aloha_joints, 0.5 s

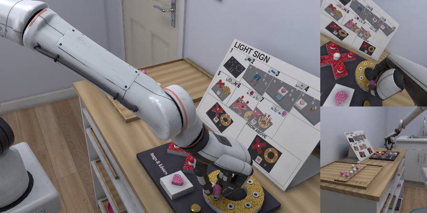R joints 54 10 109 25 39 -67, 476 -415 70, 0 0 -100, 93 -37 0, 13, tips 22 48 176, 34 81 178, 9 83 177, -14 61 79, -31 59 72. Torso joints 386. Base. Camera 51 -742 639, 51 67 -54, 79 -61 0
[0.935, 0.177, 1.904, 0.444, 0.673, -1.171, 0.09, 0.022, 0.048, 0.176, 0.034, 0.081, 0.178, 0.009, 0.083, 0.177, -0.014, 0.061, 0.079, -0.031, 0.059, 0.072, 0.386, 0.000, 0.000, 0.000]

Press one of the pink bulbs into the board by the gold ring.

[0.936, 0.170, 1.914, 0.449, 0.670, -1.176, 0.00, 0.024, 0.070, 0.169, 0.032, 0.073, 0.175, 0.008, 0.074, 0.173, -0.014, 0.061, 0.079, -0.031, 0.059, 0.072, 0.386, 0.000, 0.000, 0.000]
